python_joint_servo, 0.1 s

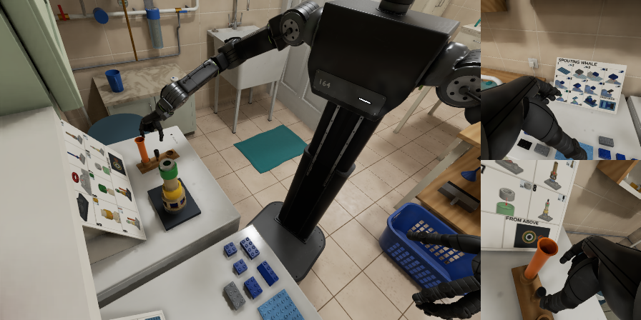R joints -10 58 -5 95 22 -57 81, 445 -519 986, 16 10 -98, 54 -84 0, 39, tips 13 4 105, 13 74 106, 5 36 62, -8 34 56, -18 33 50. L joints -6 70 15 131 65 -59 71, 463 280 1257, 21 -60 -77, -94 -34 1, 81, tips 13 10 103, 18 -89 104, 3 -90 105, -11 -90 102, -24 -88 86. Torso joints 939. Base. Camera 749 148 1581, -56 -42 -71, -67 74 9
right.servo_j([-0.174, 1.011, -0.082, 1.651, 0.383, -0.991, 1.421])
right.gripper.move(0.039)
right.move_thumb(0.013, 0.004, 0.105)
right.move_index(0.013, 0.074, 0.106)
right.move_middle(0.005, 0.036, 0.062)
right.move_ring(-0.008, 0.034, 0.056)
right.move_little(-0.018, 0.033, 0.050)
left.servo_j([-0.110, 1.215, 0.255, 2.288, 1.143, -1.023, 1.241])
left.gripper.move(0.081)
left.move_thumb(0.013, 0.010, 0.103)
left.move_index(0.018, -0.089, 0.104)
left.move_middle(0.003, -0.090, 0.105)
left.move_ring(-0.011, -0.090, 0.102)
left.move_little(-0.024, -0.088, 0.086)
torso.move(0.939)
base.move(0.000, 0.000, 0.000)

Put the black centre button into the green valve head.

right.servo_j([-0.124, 0.919, -0.142, 1.532, 0.291, -0.919, 1.414])
right.move_index(0.013, 0.075, 0.106)
right.move_middle(0.005, 0.037, 0.062)
right.move_ring(-0.009, 0.034, 0.055)
right.move_little(-0.017, 0.033, 0.050)
left.servo_j([-0.111, 1.214, 0.257, 2.289, 1.143, -1.023, 1.240])
